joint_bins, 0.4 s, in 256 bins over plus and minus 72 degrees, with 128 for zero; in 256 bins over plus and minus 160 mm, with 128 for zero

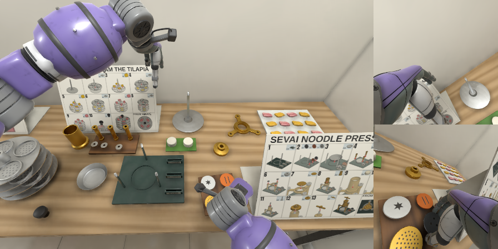R joints 0 18 -35 119 -30 -94 80, 297 -155 25, 1 -1 -100, 71 -71 2, 49, tips 15 12 124, 24 76 125, 6 76 126, -10 41 64. L joints 89 29 -69 85 49 -80 52, 597 98 318, 0 0 -100, -100 0 0, 96, tips 15 12 123, 23 -106 124, 6 -106 125, -10 -40 66. Torso joints 526. Base. Head 0 48. Camera 98 0 620, 67 0 -74, 0 -100 0

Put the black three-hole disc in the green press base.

128 128 128 132 128 124 125 91 128 128 128 127 127 128 128 128 128 128 128 126 122 138 131 146 131 136 122 247 128 127 129 129 133 129 128 130 128 128 129 128 128 128 128 128 128 128
